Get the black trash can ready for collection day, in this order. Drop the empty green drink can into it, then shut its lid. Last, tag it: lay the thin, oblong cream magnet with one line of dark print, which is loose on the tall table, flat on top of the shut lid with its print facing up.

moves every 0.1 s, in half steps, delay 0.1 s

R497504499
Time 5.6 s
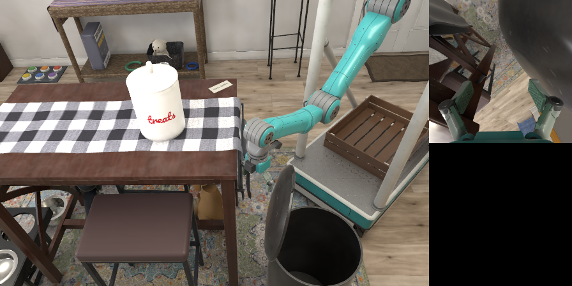C544 R524733440500600500567500426096

R498496501500502504500
R497486502499504510500
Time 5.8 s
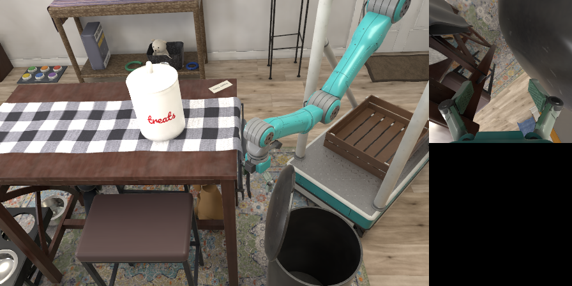C544 R524733440499600500567501426096

R495468508498508520500
R493448514498512530500
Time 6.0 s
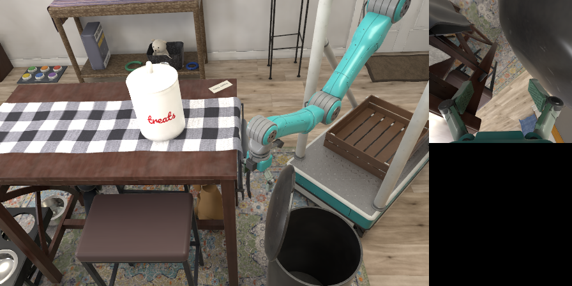C544 R524730441494600500565504425096

R486432523497512535500
R477422534498506537500
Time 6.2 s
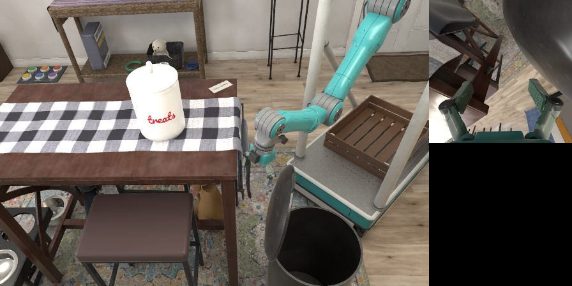C544 R523723443481598499561511421096

R463428543502494529500
R446440546508482521500
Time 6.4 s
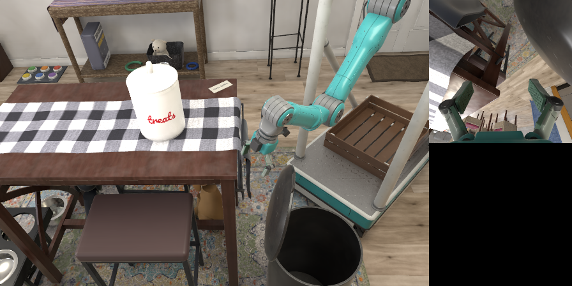C544 R519712448466594498559520422096

R434456549512470511500
R428470551516462506500
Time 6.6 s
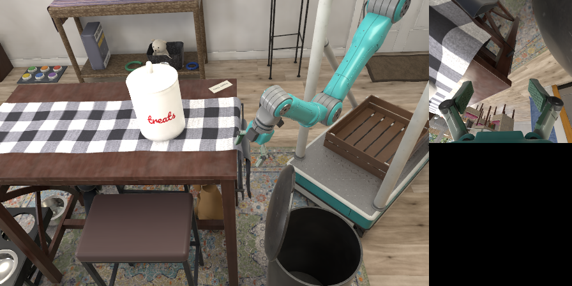C544 R514707452463593499564525427096

R430484550517458504500
R436490548518456503500
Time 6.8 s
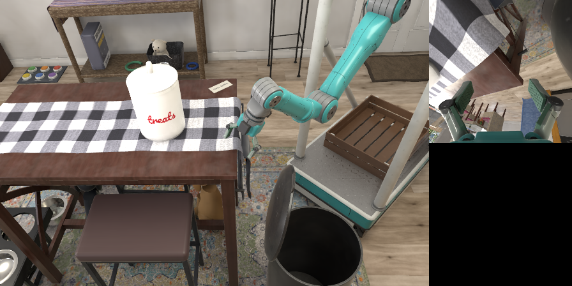C544 R505704459461592498576531443096

R443492548519456504500
R449496549519456507500
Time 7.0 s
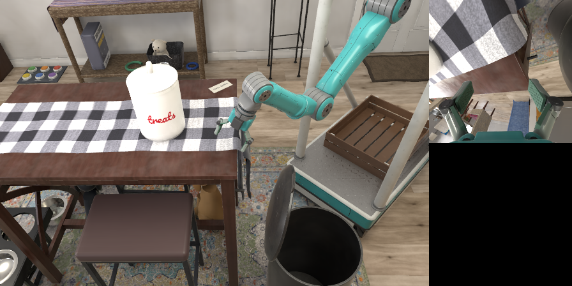C544 R499702464460592498584536459096

R452498552520458509500
R455498552521458510500
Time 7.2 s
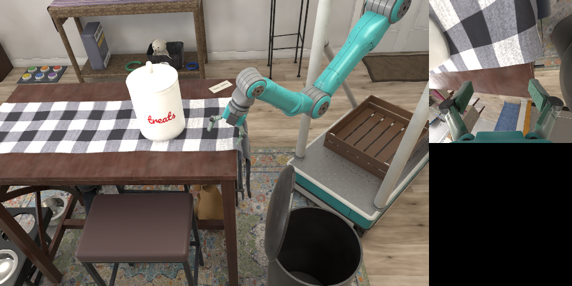C544 R495702468458591498588539472096

R459498555523460509500
R463500557523460509500
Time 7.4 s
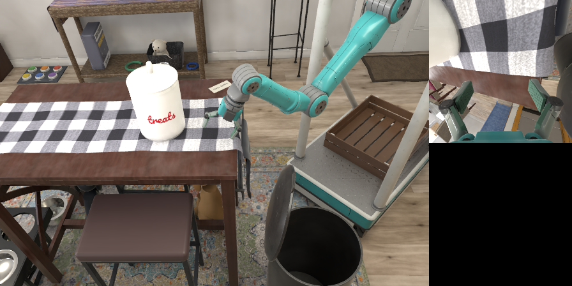C544 R491701474455590498589544489096

R467500559525460510500
R470500564526462512500
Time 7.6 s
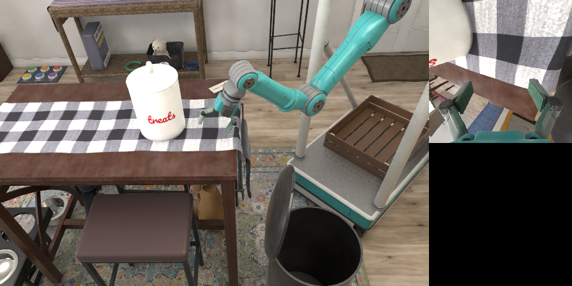C544 R486701482452588500587548512096

R473500569528464511500
R473500577530464509500
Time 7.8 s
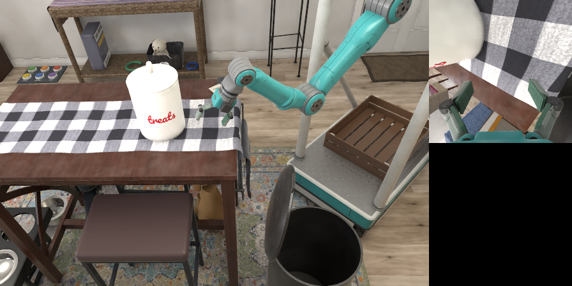C544 R484700488449586501583549525096

R474496583531466511500
R477496591533468510500
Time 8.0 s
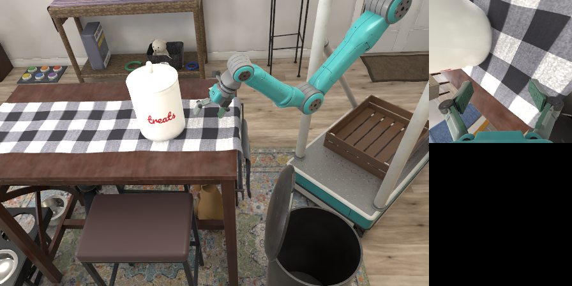C544 R481699499444583504575548545096

R476492596533472507500
R475488599532474506500
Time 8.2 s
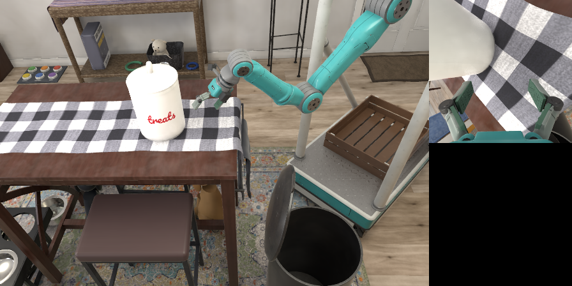C544 R479698507442581507569545556096

R473484598530478507500
R468480599529480505500
